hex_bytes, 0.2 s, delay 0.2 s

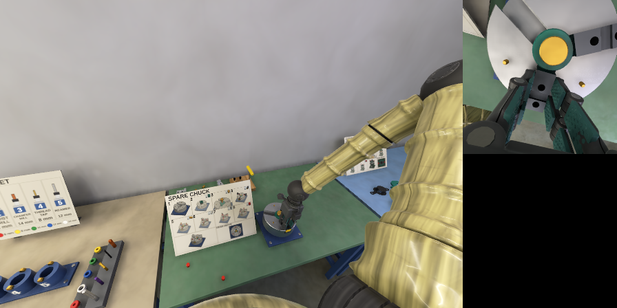R 273 720 444, -2 100 0, 97 2 26, 26. Base. Camera 833, 0 57 82, 100 0 0

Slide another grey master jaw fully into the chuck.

8038008117EE7F48028DB800800800
